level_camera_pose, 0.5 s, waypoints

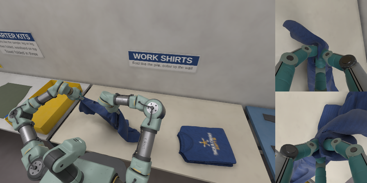R -185 747 660, 5 89 45, -35 44 -83, 5, tips 0 -8 146, 8 7 146, -11 5 146. L -467 734 784, 12 86 50, 8 -51 86, 0, tips 0 4 147, 11 -6 149, -6 -5 148. Base. Camera 1045, -3 66 75, 100 4 0
R454687415505589545465544417005t500500500i500500500m500500500 L383684446512586550508449586000t500500500i500500500m500500500 B500500500

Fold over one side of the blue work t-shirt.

R463674421505582557476556421001t500514492i485489490m517492490 L383674442515582556520443579011t500484490i478512486m519512486
